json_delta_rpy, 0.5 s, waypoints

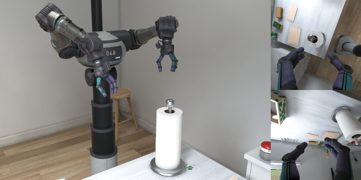R 453 -216 1106, 46 11 -88, -33 94 -6, 35, tips 0 -23 96, 8 22 96, -8 23 97. L 457 36 1151, 26 -21 -94, -95 -22 -21, 46, tips 0 29 96, 8 -29 97, -8 -28 97. Camera 1269 -686 1422, -77 55 -31, 58 82 0

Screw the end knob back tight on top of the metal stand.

{"done": true}
